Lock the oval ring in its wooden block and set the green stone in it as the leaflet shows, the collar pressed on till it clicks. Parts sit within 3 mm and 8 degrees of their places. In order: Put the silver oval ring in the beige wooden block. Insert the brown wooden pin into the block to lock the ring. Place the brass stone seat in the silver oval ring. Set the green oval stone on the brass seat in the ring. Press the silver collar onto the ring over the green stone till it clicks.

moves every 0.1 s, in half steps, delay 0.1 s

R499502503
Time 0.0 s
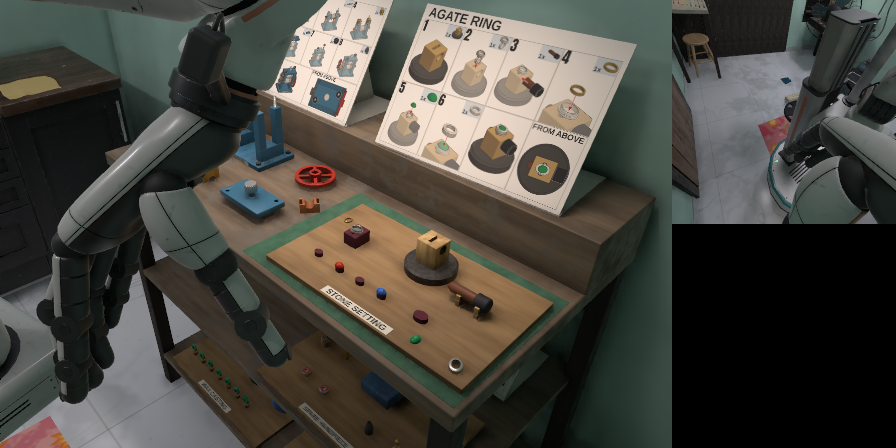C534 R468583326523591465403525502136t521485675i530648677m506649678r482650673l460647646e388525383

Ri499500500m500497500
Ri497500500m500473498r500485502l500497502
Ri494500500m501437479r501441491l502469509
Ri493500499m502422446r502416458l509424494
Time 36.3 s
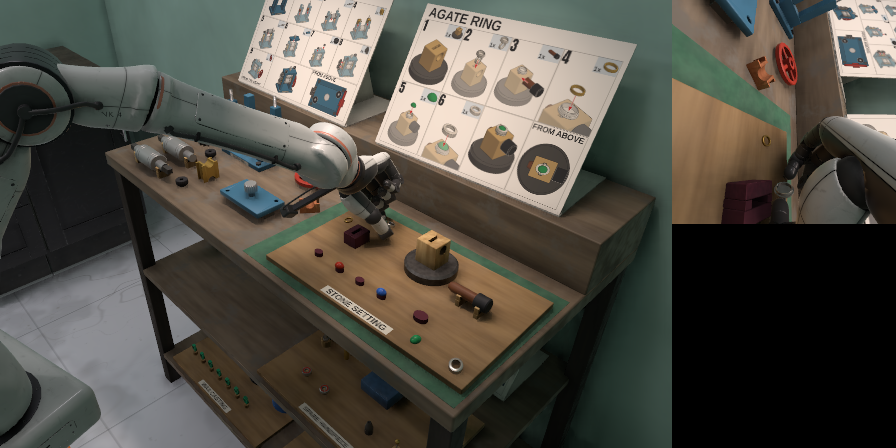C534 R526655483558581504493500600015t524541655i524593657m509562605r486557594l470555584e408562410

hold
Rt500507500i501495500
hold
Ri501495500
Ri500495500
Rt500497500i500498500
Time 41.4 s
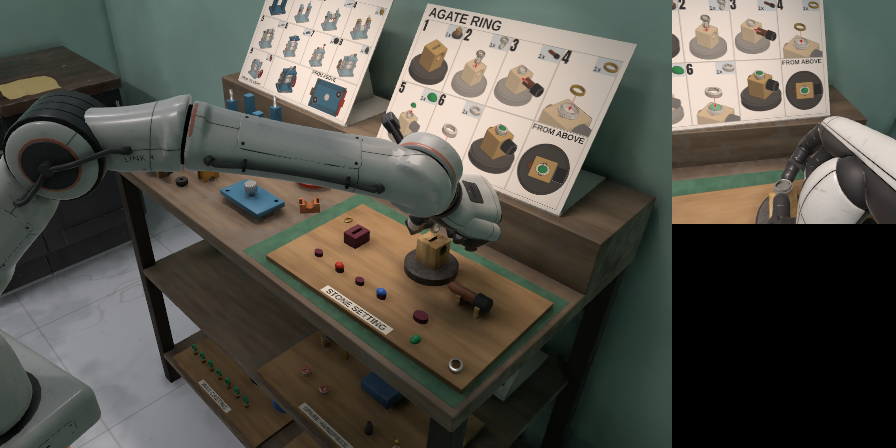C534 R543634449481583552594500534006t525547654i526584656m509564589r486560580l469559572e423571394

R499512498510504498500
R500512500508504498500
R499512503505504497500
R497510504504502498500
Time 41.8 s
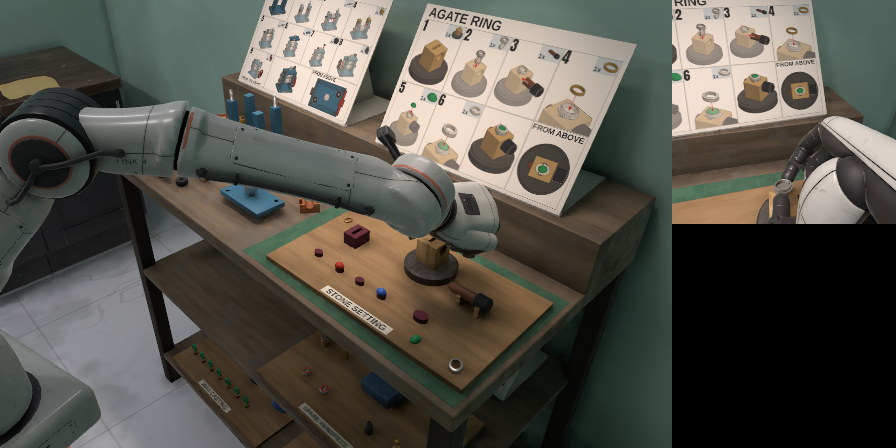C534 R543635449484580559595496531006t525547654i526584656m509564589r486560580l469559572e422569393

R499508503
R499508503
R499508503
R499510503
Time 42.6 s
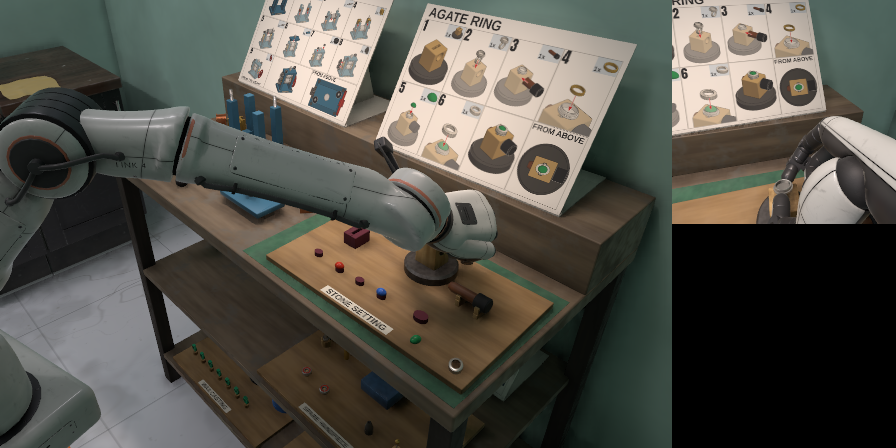C534 R543638449485579560595495530006t525547654i526584656m509564589r486560580l469559572e422569393

R499510503
R499510503
R501510502
R499512503
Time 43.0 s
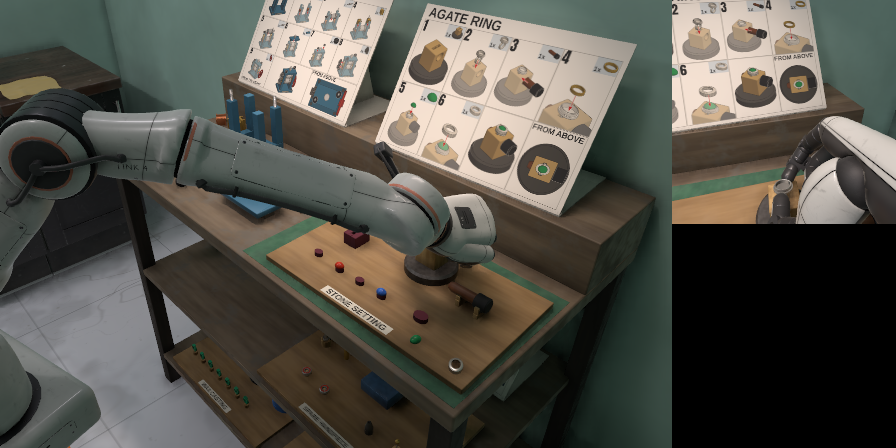C534 R543640449485579560595495530006t525547654i526585656m509564589r486560580l469559572e423570393

R499502503
hold
hold
hold
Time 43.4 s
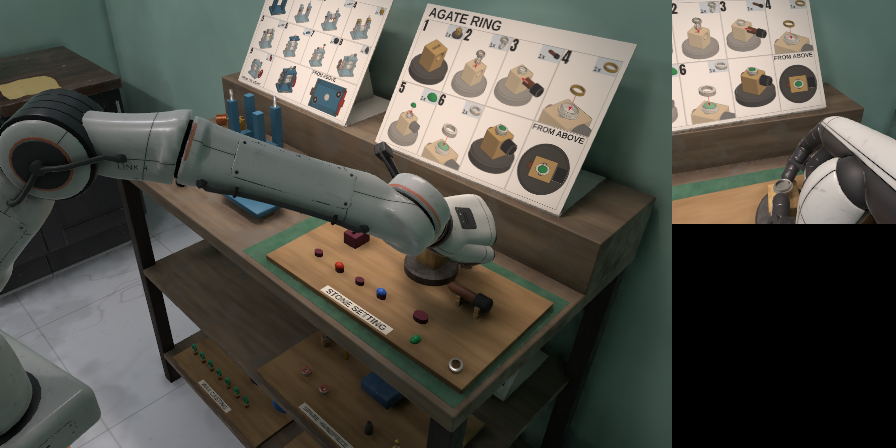C534 R543640449485579560595495530006t525547654i526585656m509564589r486560580l469559572e423570393

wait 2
Rt499502499i500498499
Rt501500500i500499500
Rt500499500i500501500
Rt500498500i500502500
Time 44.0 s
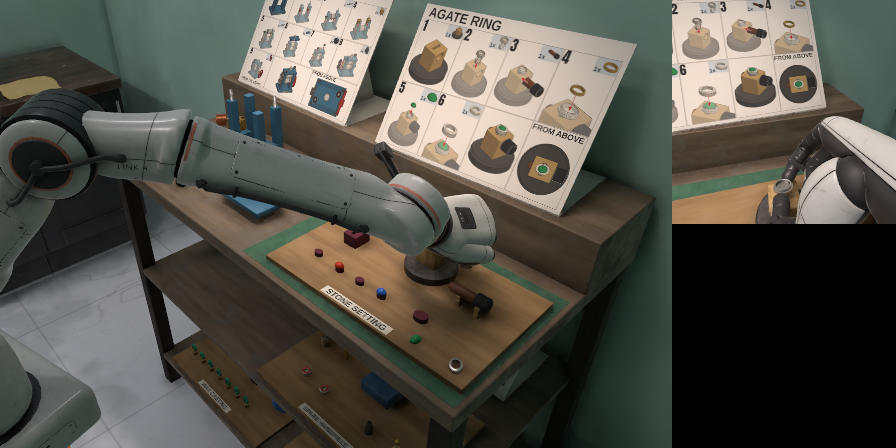C534 R543640449485579560595495530006t525547654i525585656m509564589r486560580l469559572e423570393

Rt500498500i500502500
Rt500497500i500503500
Rt499491502i499507500m500499506r500500504l501498505
Rt498491502m500499508r500499504l500498504
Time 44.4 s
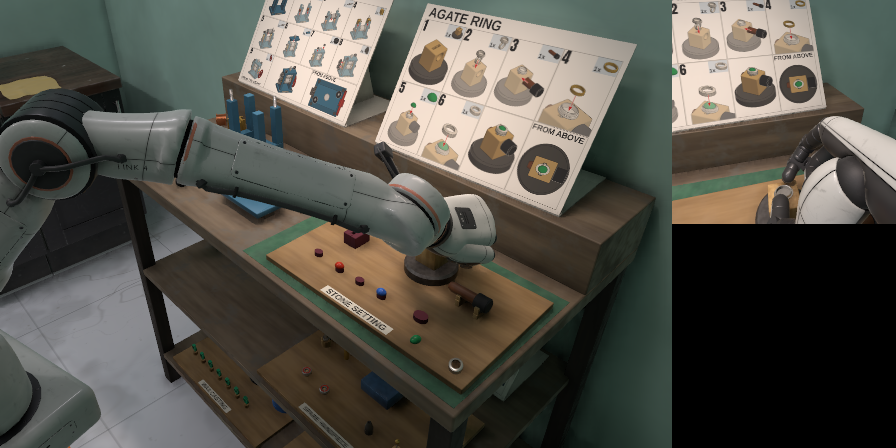C534 R543640449485579560595495530010t526545654i525588657m509564589r486560580l469559572e423570393

Rt498492502m500499508r500497509l501497508
Rt498494500m500500508r500499506l500499504
Rt498496500m500499508r500500506
Rr500500503l500500502
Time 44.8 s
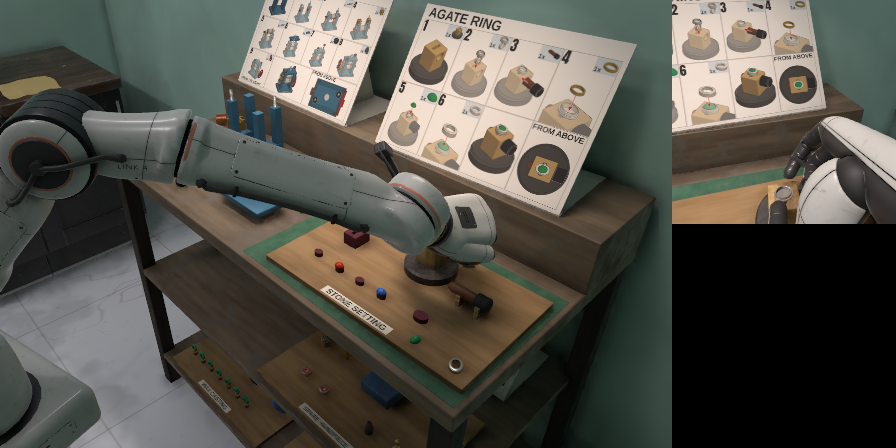C534 R543640449485579560595495530020t525537655i524594656m509563598r486558588l470556579e423570393

R499500503t498499500m500499504r500500503l500500502
R499494503r500500503l500500502
R499486503t499500500r500499502l500500502
R499476503t501503500r500499502l501500502
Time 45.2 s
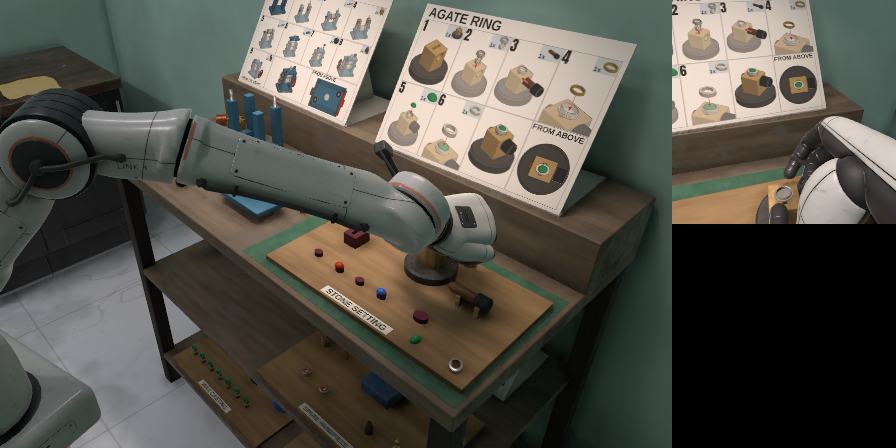C534 R543639449485579560595495530021t523535655i524594657m509561605r486558592l469556581e422570393

R499472503t501504500l501500502
R499472503
R501480502l500499501
hold
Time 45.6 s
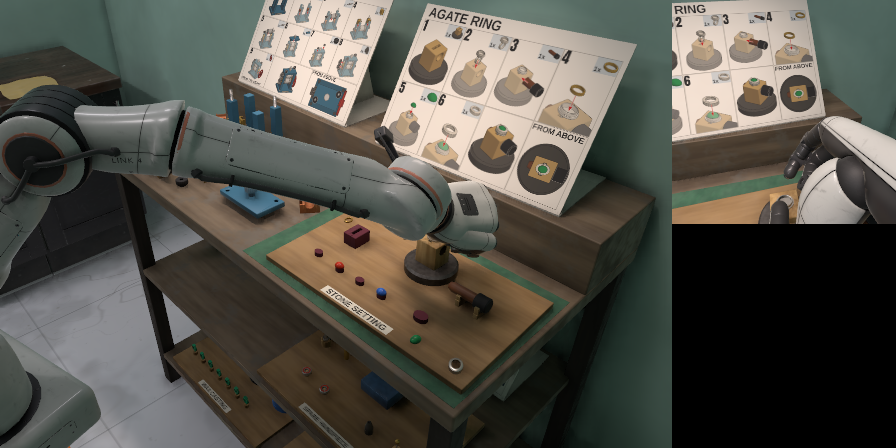C534 R543633449485579560595495530018t524538654i524594657m509561605r486557594l470556584e421568393

hold
hold
R497498504496500495500i500499500
R497496504489500490500t501504498i501495498m500500498r500500498l501500499
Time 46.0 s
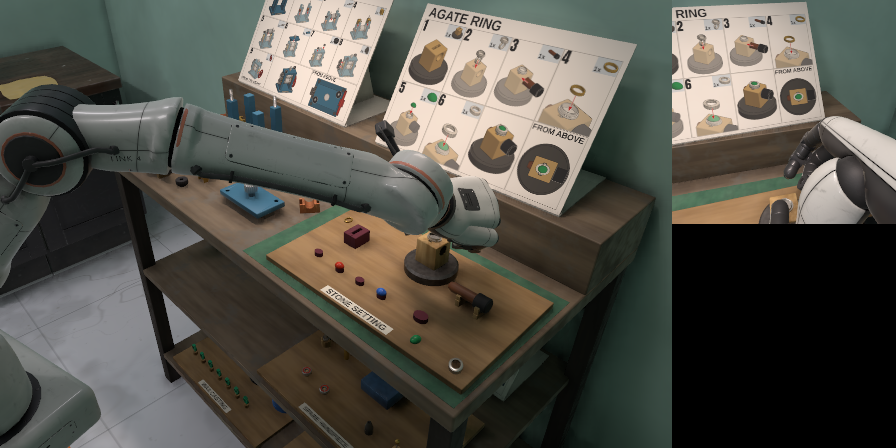C534 R543632449485579560595495530017t524539655i524594657m509561605r486557594l469555584e421568393

R498492505483500482500t500501500i500498500m500501500r499500500l501500500
R497492504478500477500t500504499i500496499m500500499
R498492501477500475500t501508498i501492497m500500496r500501497l500501497
R498494496475500474500t501500500i500499500m500500501r500500501l500500501
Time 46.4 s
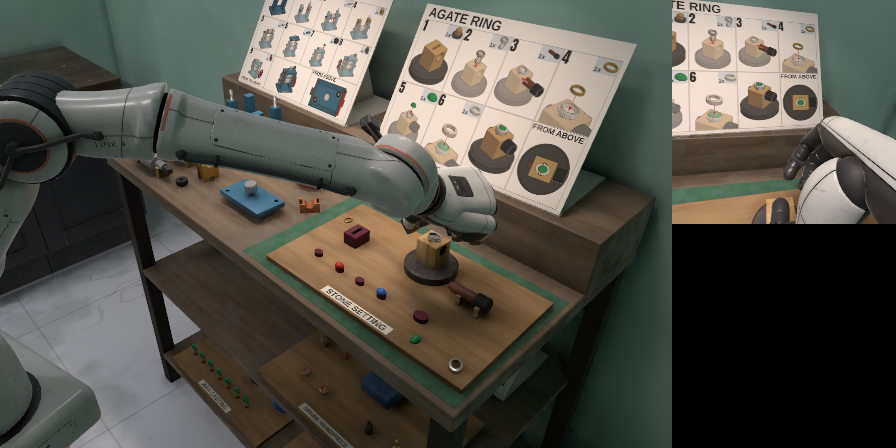C534 R543630448497587549594485531013t524542654i525591656m509562604r485557593l470555584e414563395

R502496495474498472500t500498501i499503501
R503496492475496474500
R507500486473494475500
R509502482473494475500
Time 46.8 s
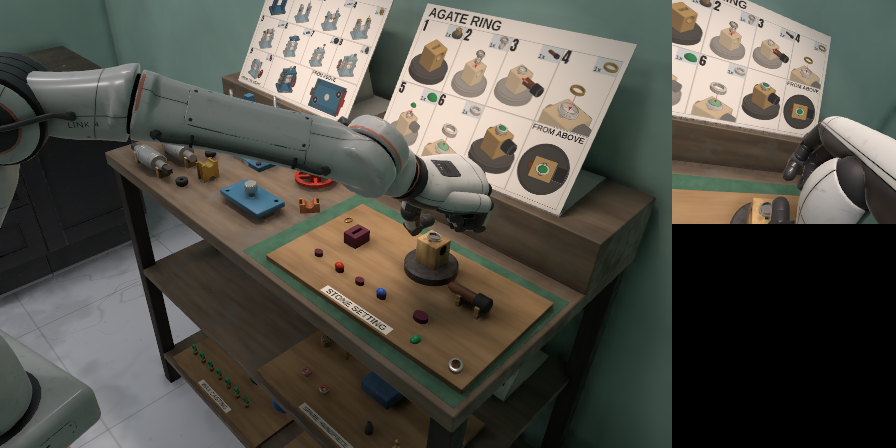C534 R545630446512593535590475535013t524542654i525591656m509562605r486557594l469555585e409560396

R516508473475490479500
R523512459476484482500
R533526443482476491500
R539538433489470501500
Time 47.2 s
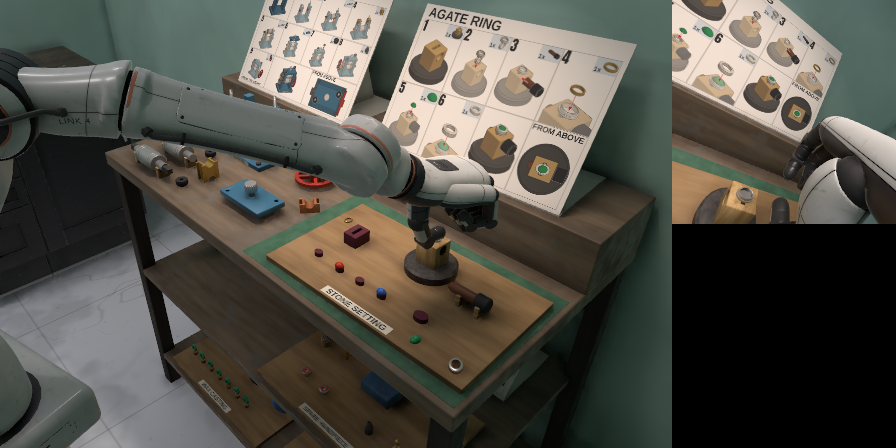C534 R549631438526595518582469548014t524542654i524592656m509562605r486557594l469555585e408559395

R538550436494472507500
R531552448498478510500
R521546468499486507500
R512534483498492505500
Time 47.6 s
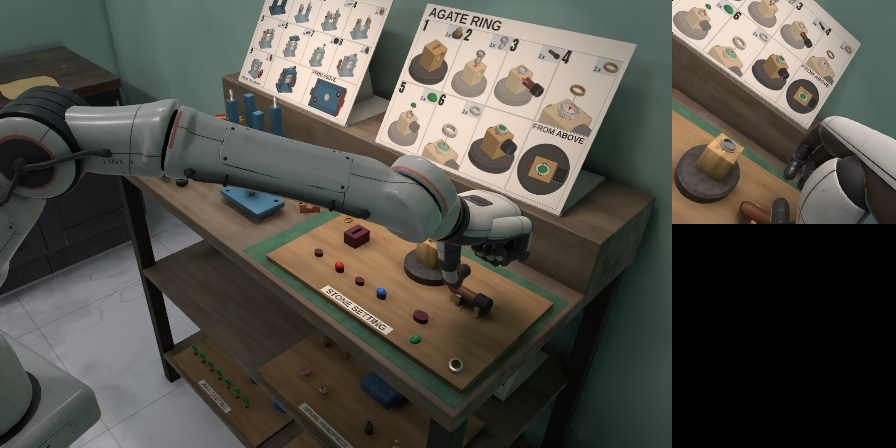C534 R556640425520597516571474565014t524542654i524592656m509562605r486557594l469555585e422569390

R505518496499496503500
R500508500
hold
hold
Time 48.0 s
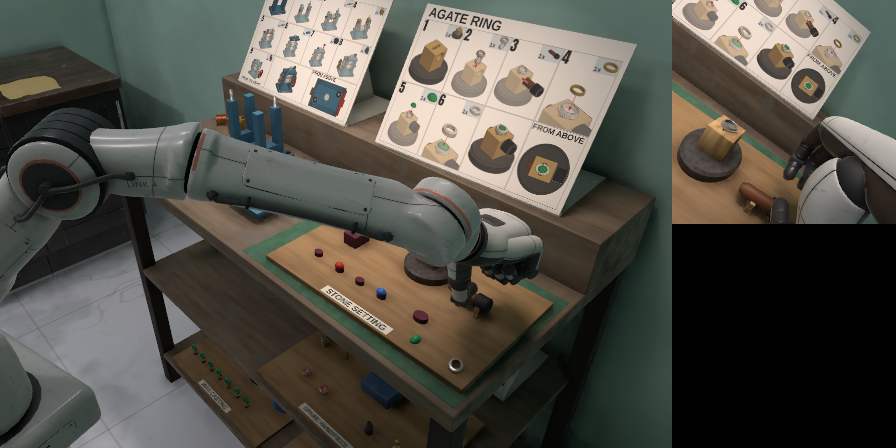C534 R558644422517597517569476568014t524542654i524592656m509562605r486557594l469555585e427573388

R497512508
R494524511
R495534509
R496534506
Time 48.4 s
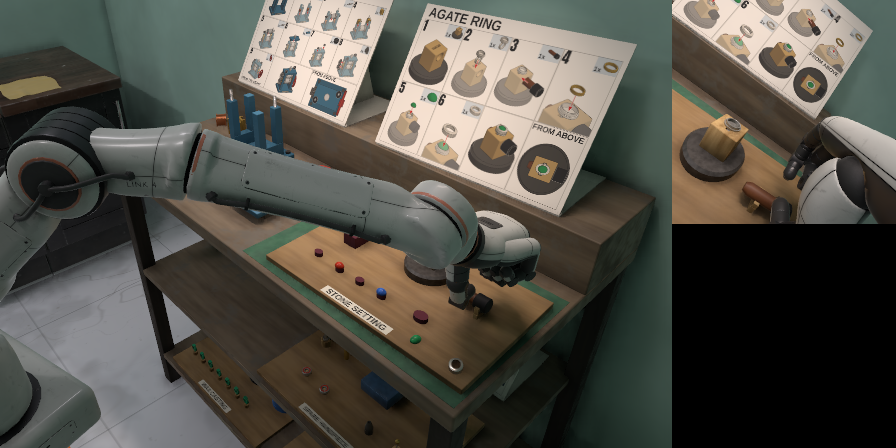C534 R557646423517597517569477568014t524542654i524592656m509562605r486557594l469555585e427573389

R497532504
R499524503
R499518503
R499514503
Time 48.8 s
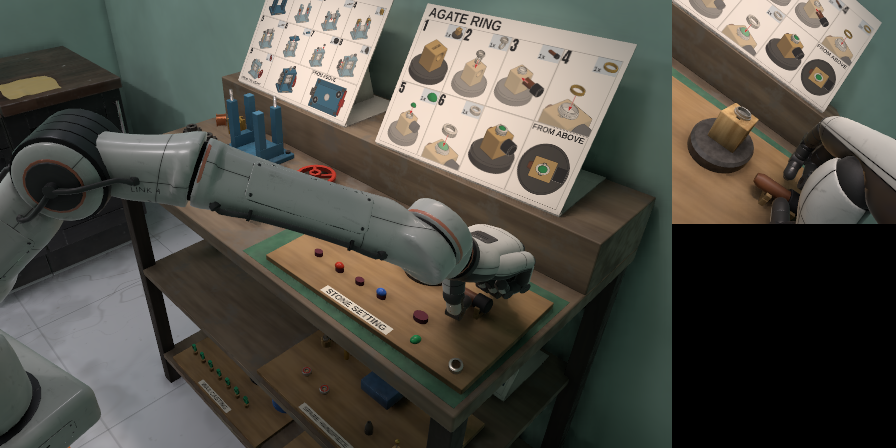C534 R557652423517597517569476568014t524542654i524592656m509562605r486557594l469555585e427574389

hold
hold
hold
hold
hold
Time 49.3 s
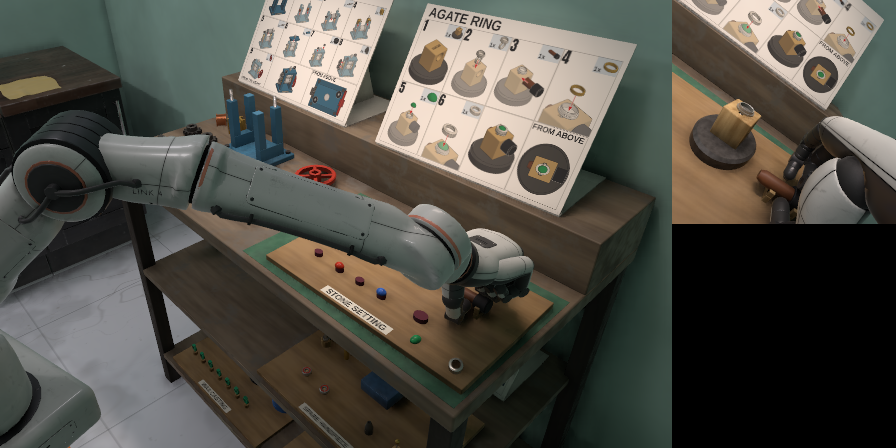C534 R557654424517597517569476568014t524542654i524592656m509562605r486557594l469555585e428574389

hold
R499500503
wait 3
Rt500506500i500496500
hold
Ri500495500
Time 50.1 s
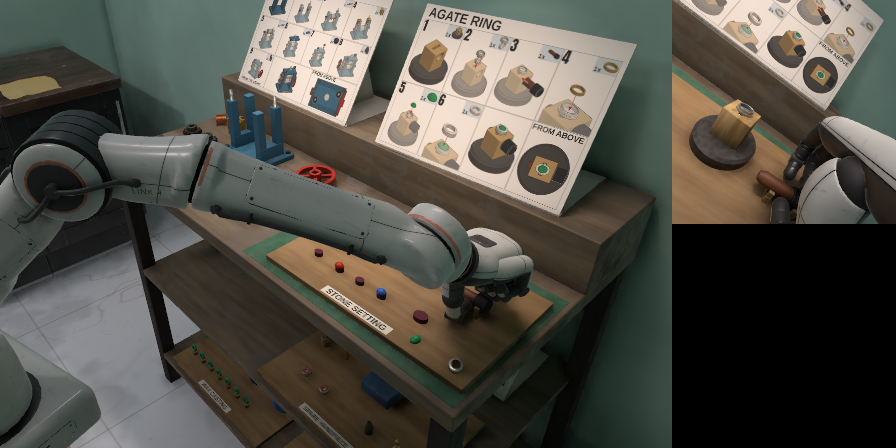C534 R557654424517597517569476568013t524542654i524591656m509562605r486557594l469555585e428574389

Rt500498500i500495500
Rt500498500
Ri500495500
Ri500495500
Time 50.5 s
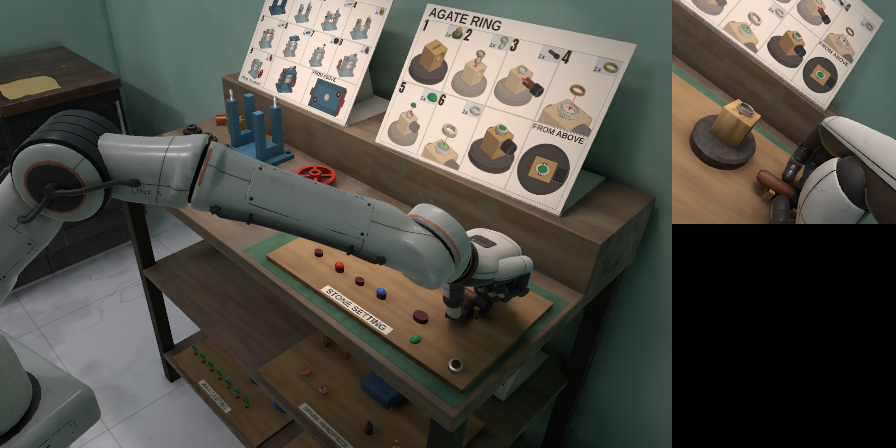C534 R557654423517597517569476568009t524543655i525585657m509562605r486557594l469555585e427574389

Ri500495500
Ri500495500
Ri500495500
Rt500503500i500499500
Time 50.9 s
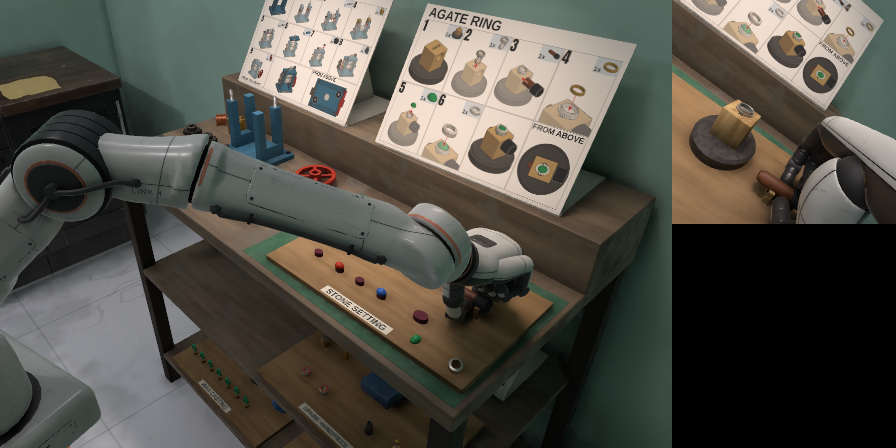C534 R557654424517597517569476568007t524543655i526581657m509562605r486557594l469555585e428574389

Rt501506498i501498498m499500499r500500498l501500498
Rt501508498i501496497m500499495r500500496l501501496
Rt501508497i501494496r500500496
Rm500500495r500500496l501501496
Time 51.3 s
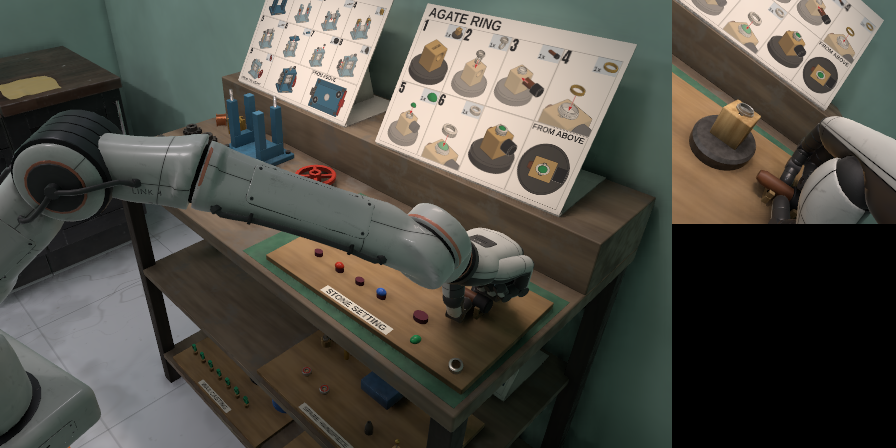C534 R557654424517597517569476568004t524545655i526580657m509561602r486557591l470556582e428574389

Rt500508498i501493497m500500495r500500496l501501496
Rr500500496
Rm500500496r500501496l500501497
Rt501508497m500500496r500501496l500501497
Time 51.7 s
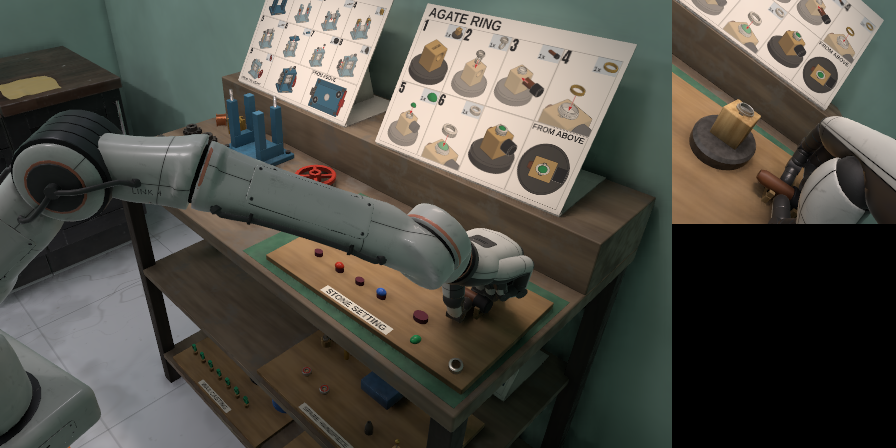C534 R557654423517597517569476568003t524545655i526579657m509561597r486557587l470557578e427574389

R499492503
R498472505498500496500m500500496r500501496l500501497
R499460521498502492500
R500464547501506488500m500501497r500501497l500501497
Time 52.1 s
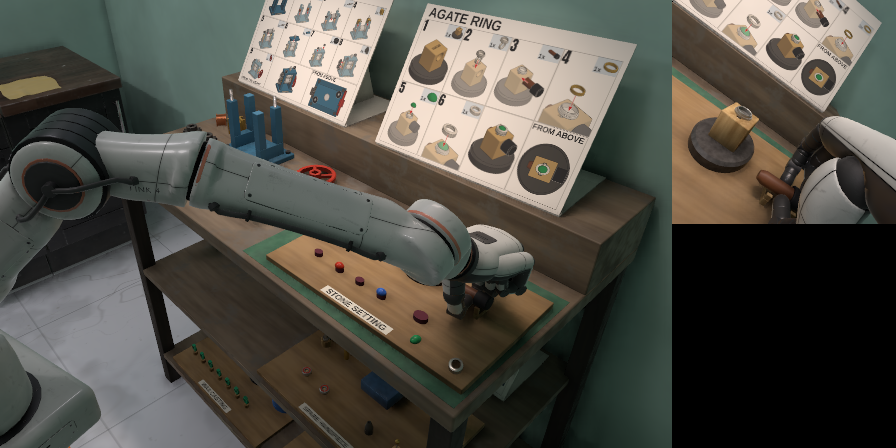C534 R557651424518597516569476568003t524546655i526579657m509561593r486558583l469558575e426573389

R500480557505506491500m500502498r499502498
R501498546508504498500
R501508526508502503500
hold
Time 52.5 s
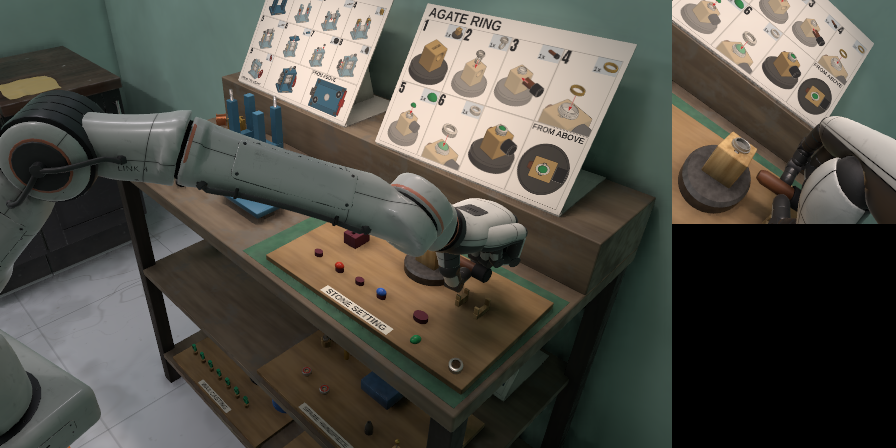C534 R558645433523595519570470565004t524546655i526579657m509563590r486560580l469559572e423570393

R498504505
R499502503
hold
R499502503
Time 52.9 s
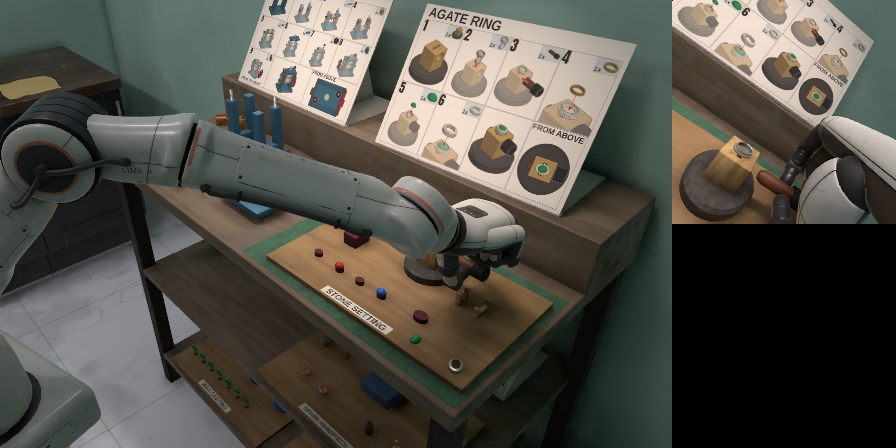C534 R558646434522595521571469564004t524546655i526579657m509563590r485560580l469559572e424571393

R495504504500502500500
R492502506
R492500506500502500500
R494500505500502500500
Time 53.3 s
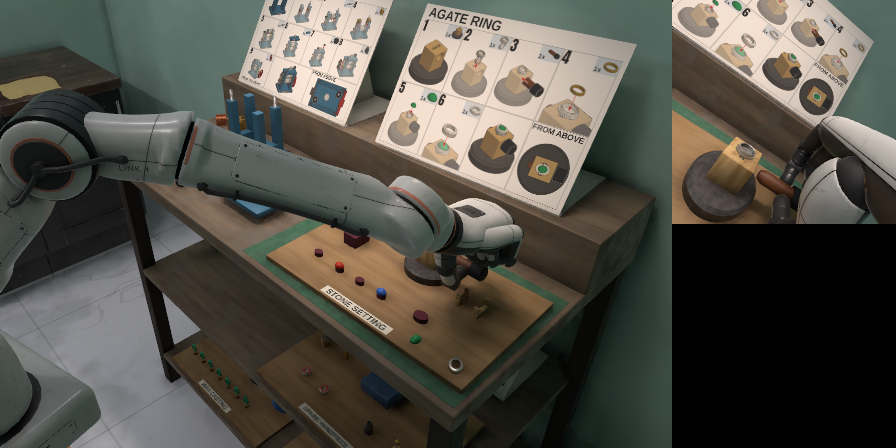C534 R557646435523595521571469563004t524546655i526579657m509563590r485560580l469559572e423570393

R493504508501502502500
R493504510
hold
R498500505
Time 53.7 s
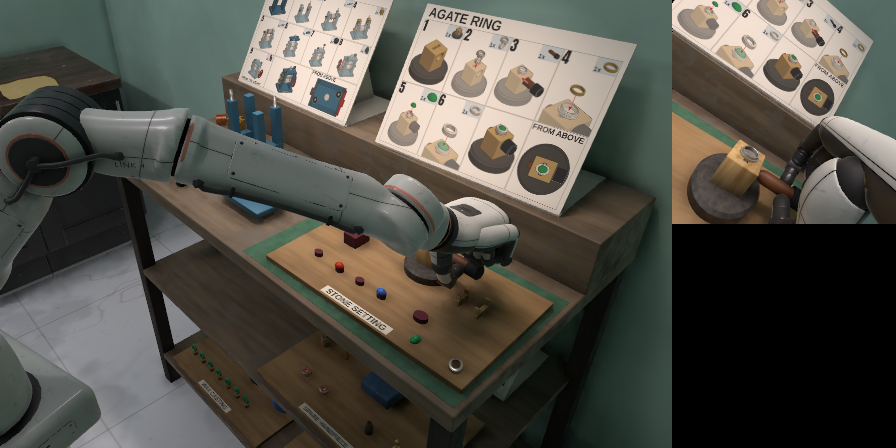C534 R555646436522595521572469562004t524546655i526579657m509563590r485560580l469559572e422569393

R497500504
R494502507
R493502510
R493502510
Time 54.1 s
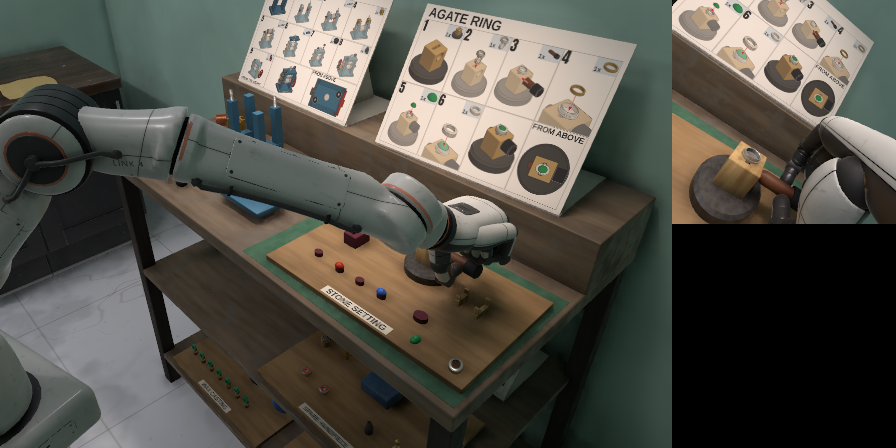C534 R555646437522595521572469562004t524546655i526579657m509563590r485560580l469559572e421568394

R493502510
R493502510
R492502511
R491502509
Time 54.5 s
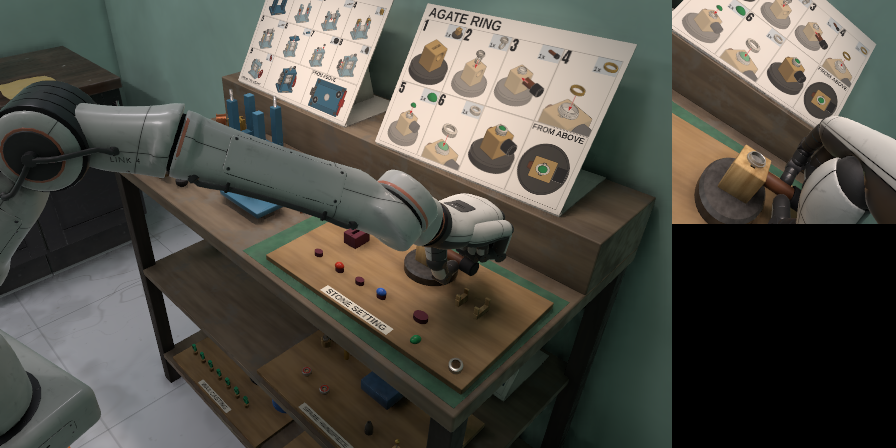C534 R554646438522595521572469562004t524546655i526580657m509563590r485560580l469559572e420568394

R493502510
R493502510
R492502511
R493502508
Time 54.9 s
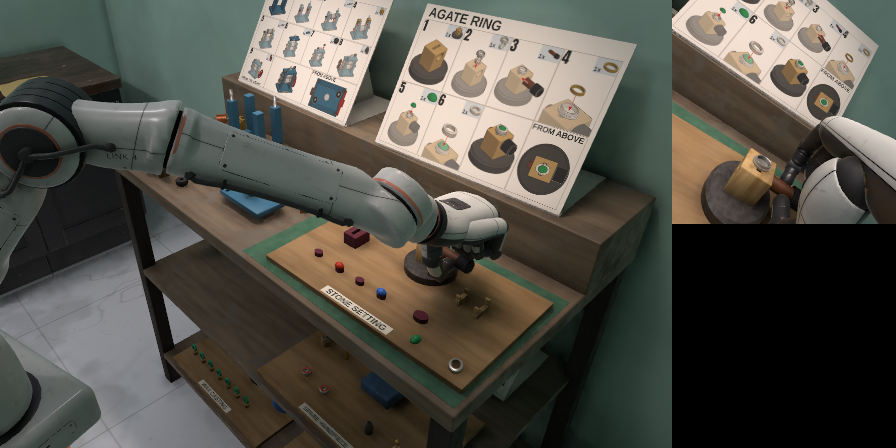C534 R552646440522595521572470562004t524546655i526580657m509563590r485560580l469559572e419567395

R493502508
R492502511
R492502511
R493504508
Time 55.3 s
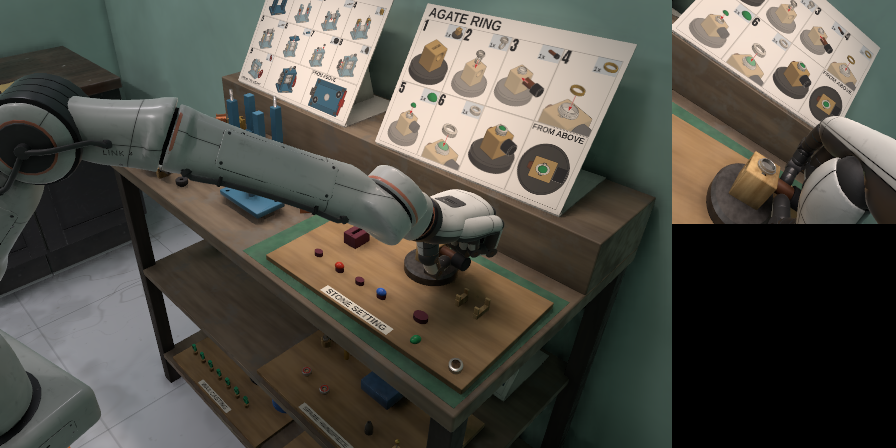C534 R551646441522595521572469562004t524546655i526580657m509563590r485560580l469559572e418566395

hold
R497502504
hold
hold
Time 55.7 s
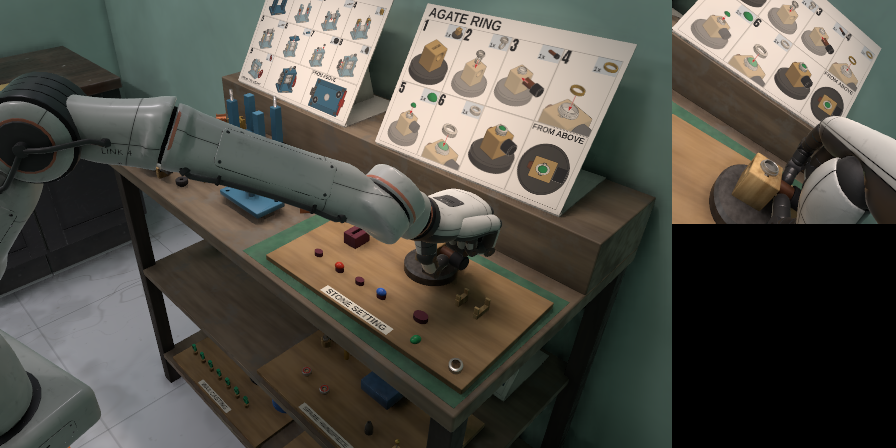C534 R550646442522595521572470562004t524546655i526580657m509563590r485560580l469559572e418566395

Rt501503499i501496498
Rt501500500i500499500
Rt500499500i500501500
Rt500498500i500501500
Rt500498499i500502499
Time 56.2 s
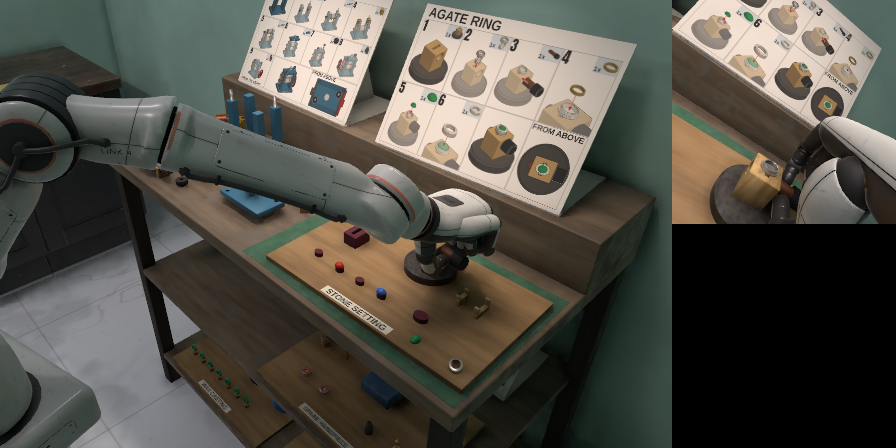C534 R550646442522595521572470562006t524545655i525582658m509563590r485560580l469559572e418566395

Rt500497499i500502499
Rt500493500i499512499m500499506r500500504l501498504
Rt499493501i498512499m500499508r500498505l500498505
Rt500496501m500500508r501496506l501498509
Rt499500500i500503500m499500509r500498508l501498506
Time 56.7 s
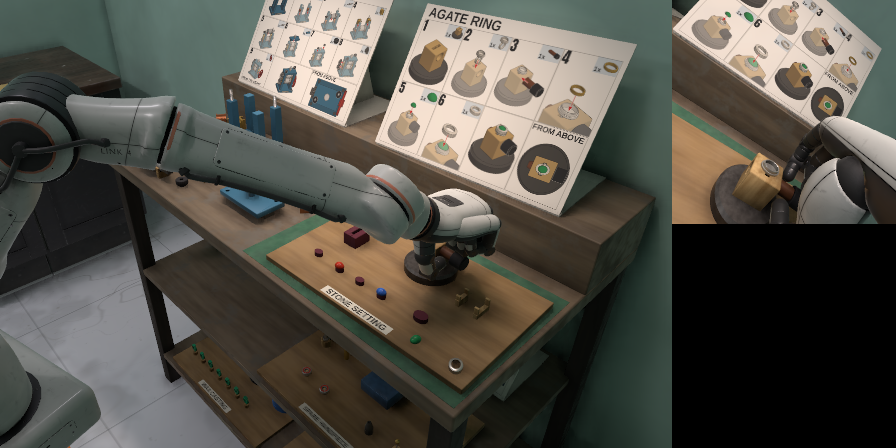C534 R550646442522595521572470562017t524539654i525592657m509562594r486559583l469557575e418566395

Rt500501500m499500508l501500504
Ri500499500r500501505l500500502
R504502498r500500503l500500503
R512504488r500500503
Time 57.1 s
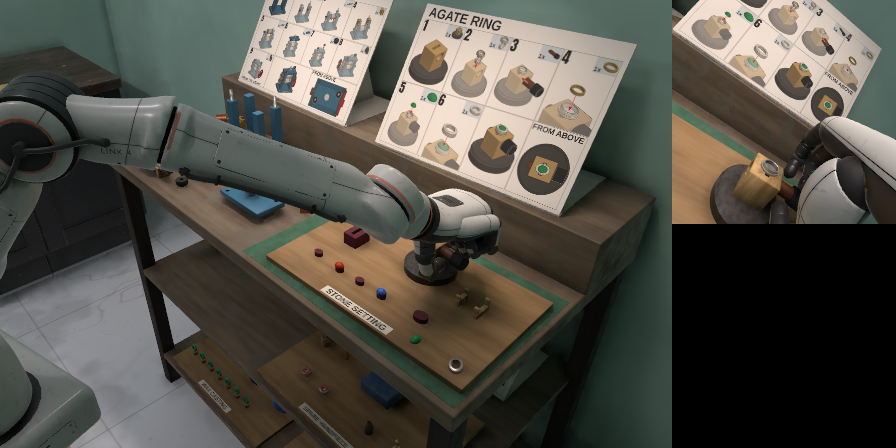C534 R550646442522595521572470562019t524538655i524595657m508562604r486557591l469556582e418566395

R522504476
R529504469m500500501
R530500466
R526502470
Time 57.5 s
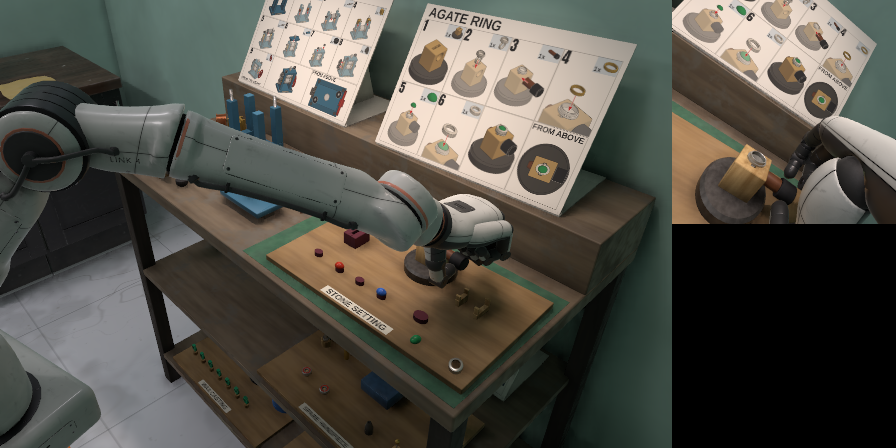C534 R554646437522595521572470562019t524538655i524595656m508562605r486557594l469556584e421568394

R518502481
R507504492
hold
hold
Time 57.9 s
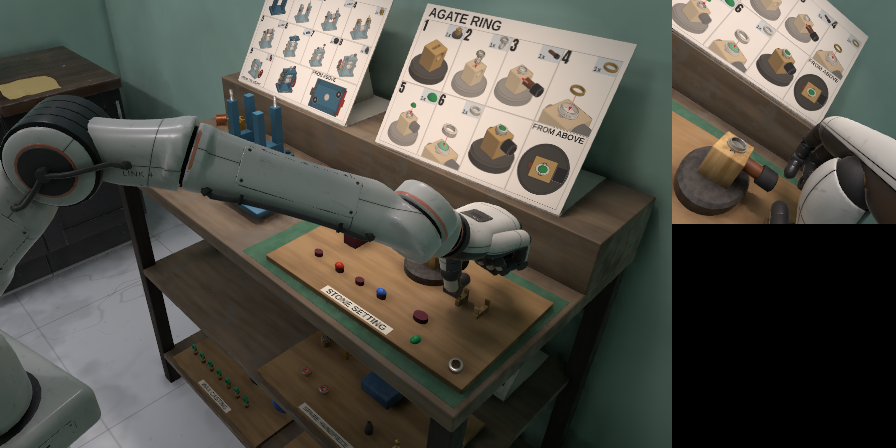C534 R558646432522595521572470562019t524538655i524595656m508562605r486557594l469556584e424571392

Rt501506500i501494500
R500502504t500511500i501489500
Rt500511500i501488500
R498502505t500508500i501493500
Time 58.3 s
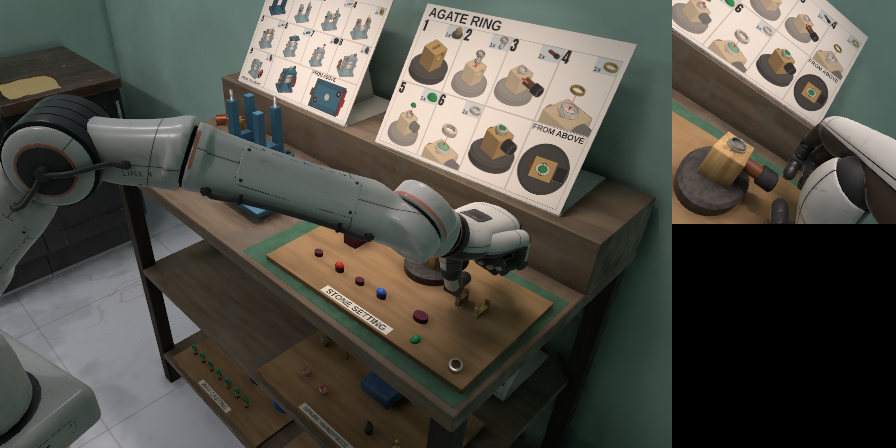C534 R559646432522595521572470562011t524543655i525590657m508562605r486557594l469556584e424571392

Rt500505500i500495500
R498502505t500493499i500498499
R495502504t500499497i501492497m500500498r500500498l501500499
R494502507t500500499i500498500m500500501r500500501l501500500
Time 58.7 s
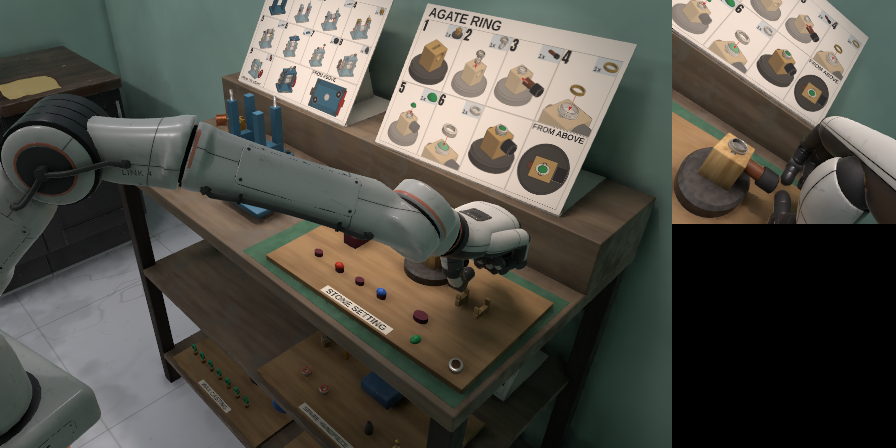C534 R558646433522595521572470562000t524550655i525583657m509562605r486557594l469556584e424571392

R494502507t500506501m500500501r500500501
R493502510i500501501r500500501
R492500511t501504499i501495498m500501499r500500499
R492500511t501509495i502489494m500500496r500500496l500500497
